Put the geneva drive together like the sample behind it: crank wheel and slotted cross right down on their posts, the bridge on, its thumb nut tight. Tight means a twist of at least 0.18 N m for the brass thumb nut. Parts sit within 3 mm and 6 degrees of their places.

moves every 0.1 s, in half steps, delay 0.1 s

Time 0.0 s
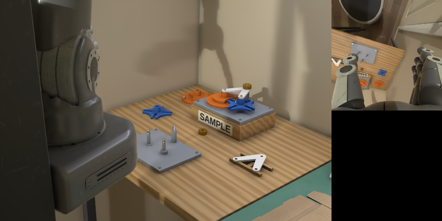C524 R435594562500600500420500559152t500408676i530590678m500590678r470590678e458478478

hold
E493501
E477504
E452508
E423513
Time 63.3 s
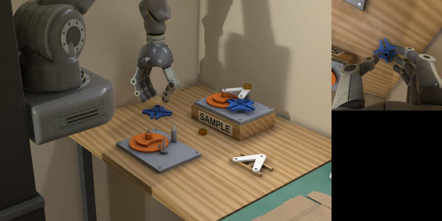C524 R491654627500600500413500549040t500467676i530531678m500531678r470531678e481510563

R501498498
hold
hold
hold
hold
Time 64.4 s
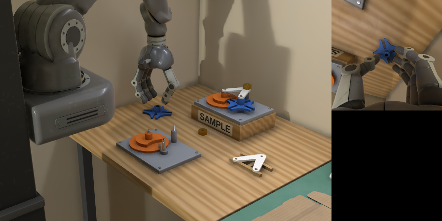C524 R491656627500600500413500549035t500470675i530529678m500529678r470528678e482512563

R501528498t500507498i500495499m500496499r500495499
R503526500t500498501i500500501m500500501r500501500
R501522498
R501516498
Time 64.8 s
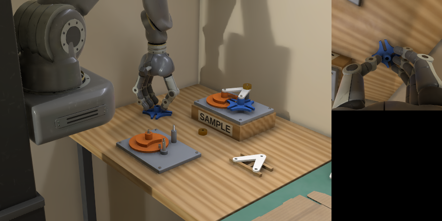C524 R491662626499600500413500549031t500473675i530527678m500527678r470527678e483515566

hold
R500502500
Rt500499500
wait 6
Rt500503500i500496500m500496500r500498500
Rt500510500i500494500m500495500r500490500
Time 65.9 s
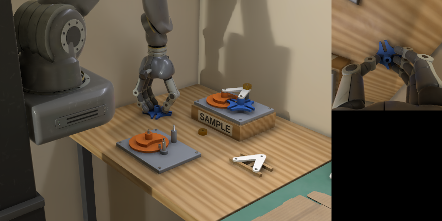C524 R492663626500600500413500549034t500471676i530527678m500528678r470528678e483516566

Rt500505500m500495500
Rt500505500i500494500m500495500r500496500
Rt500504500i500495500m500495500r500497500
Rt500502499i500498499m500499499r500499500
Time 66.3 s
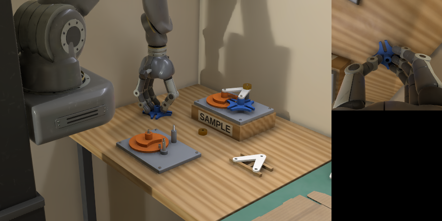C524 R492663626500600500413500549021t500477676i530521678m500522678r470520678e483516566

Rt500509497i500496498m500495498r500495499
Rt500516494i500492497m500491497r500491497
Rt500516494r500491497
Rt500513495m500489497
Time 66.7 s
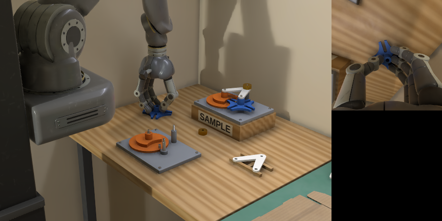C524 R492663626500600500413500549016t500482674i530516677m500521678r470515677e483516566

Rt500509497m500490498r500498500
Rt500506498i500500501m500490498r500500501
Rt500504499i500502501m500492498r500502501
Rt500502499i500503501m500493498r500503501
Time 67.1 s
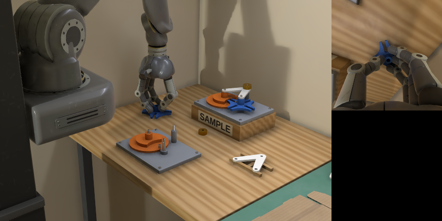C524 R492663626499600500413499549015t500483675i530512676m500522679r470510676e483516566

Rt500501500i500503501m500494498r500504501
Rt500499500i500503501m500495499r500504501
R500496500i500503501r500503501
R501490498m500496499
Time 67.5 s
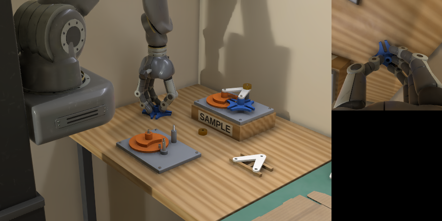C524 R491663626499600500413499549017t500481675i530515677m500522678r470513677e483516566

R501484498t500502499i500501500m500495498
R500478500t500503499r500499500
R500476500t500504499i500499500m500495499
R500478500t500505499m500495499
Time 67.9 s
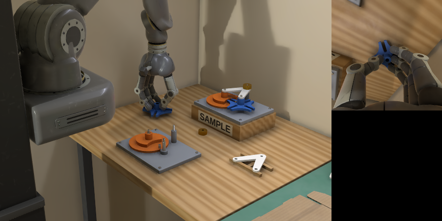C524 R492659626500600500413500549017t500480675i530516677m500520678r470515677e482513564

R500482500
R502486501t500504499
Rt500502499
Rt500501499m500495498r500501500
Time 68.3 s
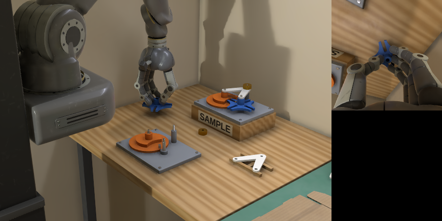C524 R492656626500600500413500549016t500481676i530515677m500521679r470514677e482511563

Ri500501501m500496499r500501501
Rt500501500
Rt500502500m500495499
hold
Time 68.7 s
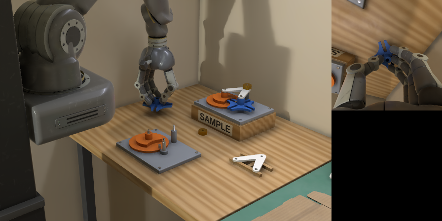C524 R492656626500600500413500549017t500480676i530516678m500521679r470515678e482511563

Rm500496499
Rt500501500m500497499
hold
R500498497
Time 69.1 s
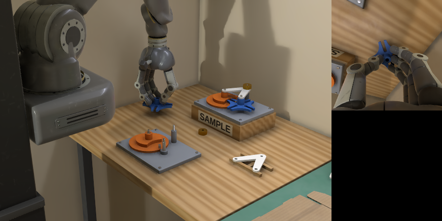C524 R492656626500600500413500549017t500480676i530517678m500520679r470515678e482511563

R496488489500496500500i500501500r500501500
R495474478500490500500m500498499
R494458462500484500500
R495450448500478500500e489446456
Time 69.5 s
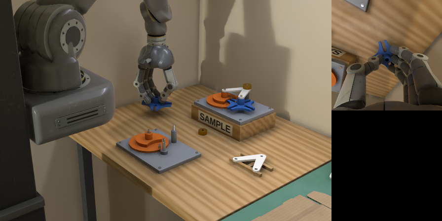C524 R491653624500600500411500546018t500479676i530517678m500520679r470516678e482508561

R496462438500474500500e492452455
R492484433498470499500e502464458
R494496431497468500500e507472462
R496496428499468502500
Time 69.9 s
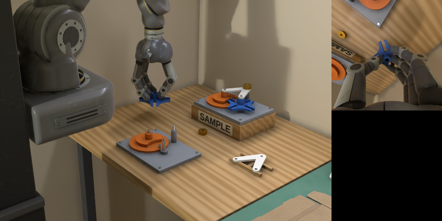C524 R490645611500600501404500527018t500479676i530517678m500521679r470516678e481498551

R493496428500470500500
R492496430500470500500
R492496430499468502500
R492496430499468502500
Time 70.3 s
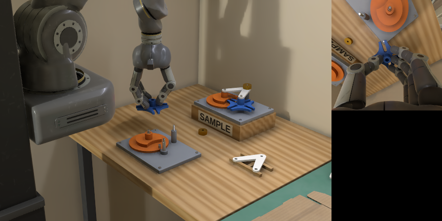C524 R488644593500600501400500500018t500479676i530517678m500521679r470516678e482491540

R495496429498470499500
R496498428498470499500
R503504426497474500500
R511510425496480502500
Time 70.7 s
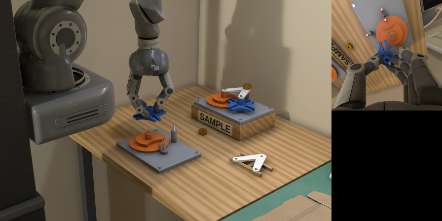C524 R487644577501600500403501476018t500479676i530517678m500521679r470516678e482486531

R514512434494486501500
R510508449496490499500
R505504471
hold
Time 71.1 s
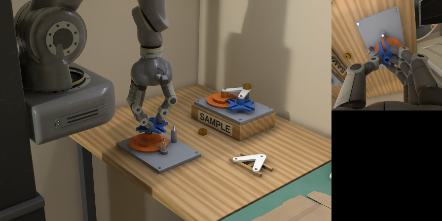C524 R490646563500600498406500466018t500479676i530517678m500521679r470516678e483485528

hold
R499500502
hold
hold
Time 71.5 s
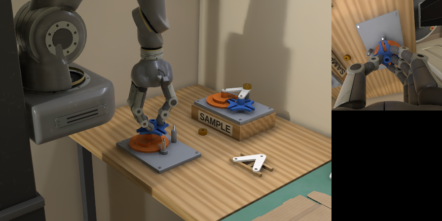C524 R490646563500600497406500466018t500479676i530517678m500521679r470516678e483485528

R500500500500498500500
hold
hold
R505500494
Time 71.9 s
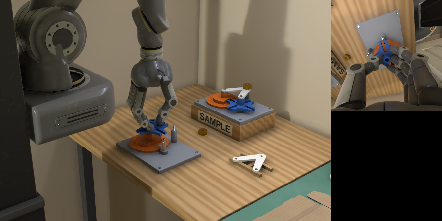C524 R490646563500600497406500465018t500479676i530517678m500521679r470516678e483486528

R510502485501500498500
R516502477
R521502471504502498500
R524504470504502498500
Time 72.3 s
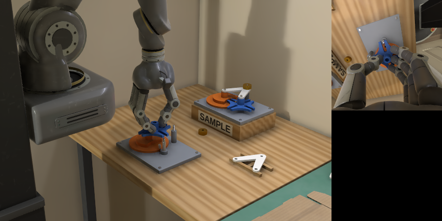C524 R492647559501600498406501466018t500479676i530517678m500521679r470516678e484485526

R522504472502500497500
R519502477
R512502482501500498500
R507502491501500498500
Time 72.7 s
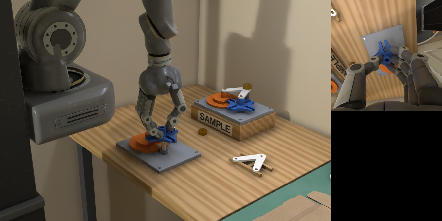C524 R496647554503600500406503466018t500479676i530517678m500521679r470516678e484485524

hold
R500498500
hold
hold
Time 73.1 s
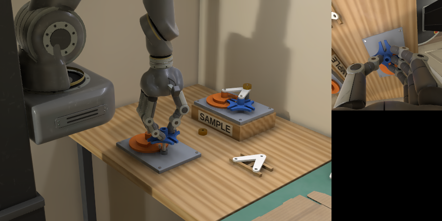C524 R497648553503600501406503466018t500479676i530517678m500521679r470516678e484484524

hold
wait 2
R500500500
hold
R500502500
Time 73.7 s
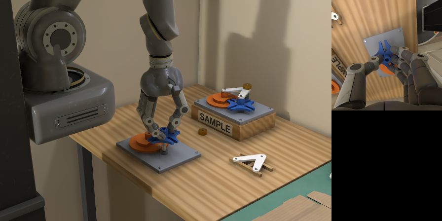C524 R497648553503600501406503466018t500479676i530517678m500521679r470516678e484484524

hold
R501504498
R501506498497502500500
R501508498
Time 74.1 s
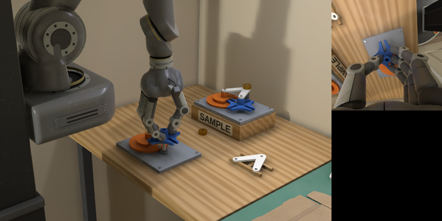C524 R498649553503600500406503467018t500479676i530517678m500521679r470516678e485485525

R500508500
hold
R500502500
hold
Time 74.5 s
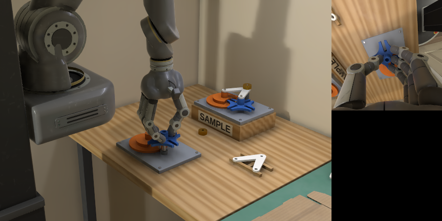C524 R498650553503600500406503467018t500479676i530517678m500521679r470516678e485486527

hold
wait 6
R500502500
R498502499
R498502499
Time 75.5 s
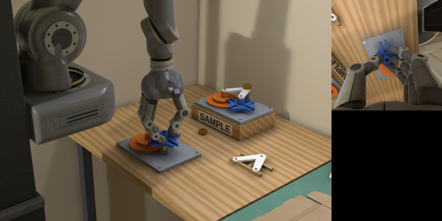C524 R498650553503600500406503467018t500479676i530517678m500521679r470516678e485486527

hold
R500502500
R500504500
hold
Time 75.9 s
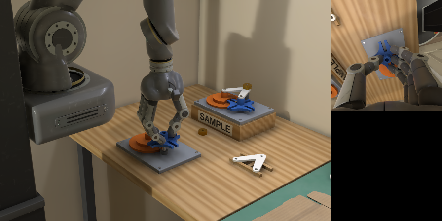C524 R498651552503600500406503467018t500479676i530517678m500521679r470516678e485487528

R500502500
R500504500
hold
hold
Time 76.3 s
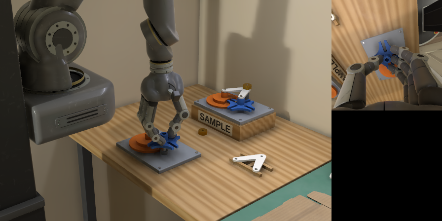C524 R497651553503600500406503467018t500479676i530517678m500521679r470516678e486487529

hold
hold
hold
hold
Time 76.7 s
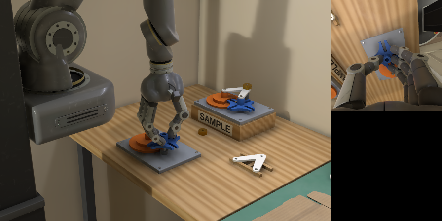C524 R497651553503600500406503467018t500479676i530517678m500521679r470516678e486487529

hold
hold
R500502500
R500506500
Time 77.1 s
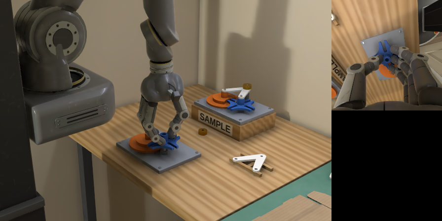C524 R497652552503600500406503467018t500479676i530517678m500521679r470516678e486487529

R500508500
R500508500
R500508500
R501510498
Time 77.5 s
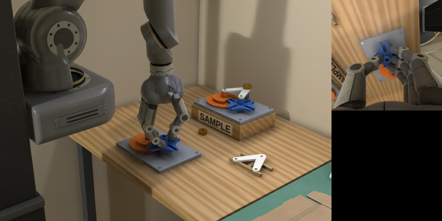C524 R497653552503600500406503467018t500479676i530517678m500521679r470516678e486488531

R500510500
R500510500
R500510500
R500510500
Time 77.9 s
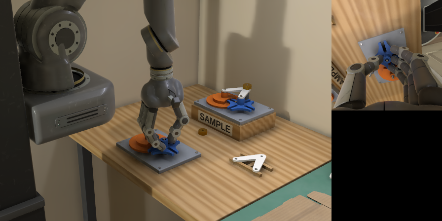C524 R497656552503600500406503467018t500479676i530517678m500521678r470516678e486490534

R501508498
R501506498
hold
hold
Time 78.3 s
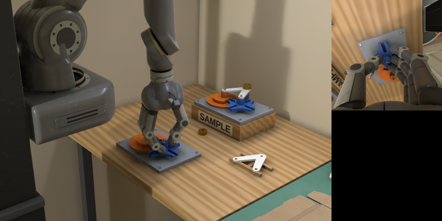C524 R498657552503600500406503467018t500479676i530517678m500521678r470516678e486491536

hold
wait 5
R500500500500502500500
R497502500500504500500
R498502499500504500500
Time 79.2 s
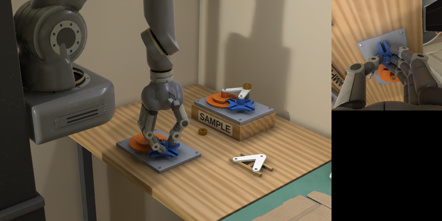C524 R497658552503600500405503468017t500479676i530517678m500520678r470516678e486491537

R500500500500504500500
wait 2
Rt500501500m500499500
Rt500499500m500499500
Rt500498500i500502500m500502500r500502500
Rt500497500i500503500m500503500r500503500
Rt500496500i500505500m500505500r500505500
